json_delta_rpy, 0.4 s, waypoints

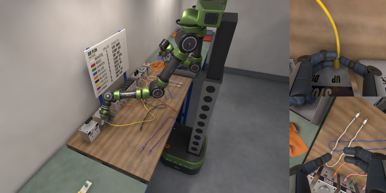R 360 -276 201, -15 -10 -98, -58 82 1, 26, tips 0 -22 129, 12 21 130, -12 21 130. L 534 538 36, 0 0 -100, 5 100 0, 5, tips 0 11 128, 12 -8 130, -12 -14 130. Base. Camera -96 1185 969, 34 -71 -62, -91 -41 -3

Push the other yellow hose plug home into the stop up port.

{"right": {"position": {"x": 0.1, "y": -0.1, "z": -0.1}, "thumb": {"thumb_x": 0.0, "thumb_y": -0.4, "thumb_z": -0.2}, "index": {"index_x": 0.0, "index_y": -0.1, "index_z": 0.1}, "middle": {"middle_x": 0.0, "middle_y": -0.1, "middle_z": -0.1}}, "left": {"position": {"x": 1.4, "y": -0.1, "z": 0.8}, "rotation": {"roll": 0.1, "pitch": -0.1, "yaw": -0.1}, "grip": 0.22, "thumb": {"thumb_x": 0.0, "thumb_y": 13.2, "thumb_z": 1.7}, "index": {"index_x": 0.0, "index_y": -14.2, "index_z": 0.9}, "middle": {"middle_x": 0.0, "middle_y": -8.7, "middle_z": 1.1}}}
